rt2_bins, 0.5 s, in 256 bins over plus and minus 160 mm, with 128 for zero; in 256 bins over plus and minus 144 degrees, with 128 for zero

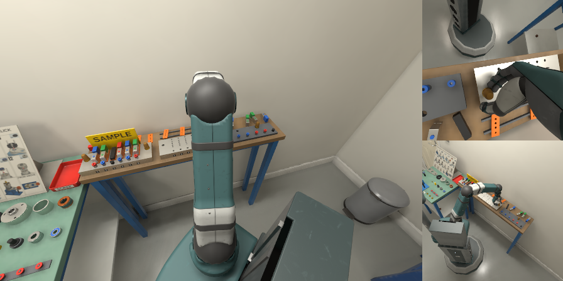R 360 -400 60, 2 -61 -80, -1 80 -61, 36, tips 15 21 124, 24 73 125, 6 70 125. Base. Head -53 44. Camera -10 107 600, 43 -57 -69, -80 -60 0

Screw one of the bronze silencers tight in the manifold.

0 128 128 128 128 128 129 178 128 132 128 128 124 128 127 126 128 128 128 128 128 128
